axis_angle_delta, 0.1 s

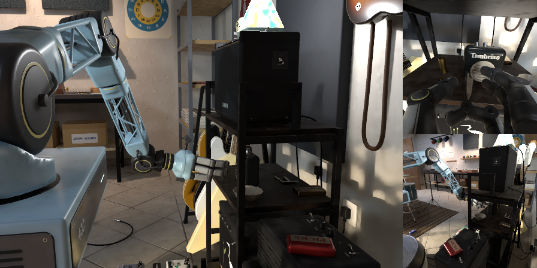R 513 734 49, 98 5 -21, 5 -100 0, 52, tips 0 -39 176, 30 30 178, 0 37 178, -30 -25 119. Camera 251 -440 382, 16 97 -17, 99 -17 -1

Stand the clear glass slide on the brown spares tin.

position: 0.0 0.0 0.0; gripper: 4.6; thumb: 0.0 0.6 0.1; index: 0.0 -0.4 0.0; middle: 0.0 -0.3 0.1; ring: 0.0 0.0 0.1
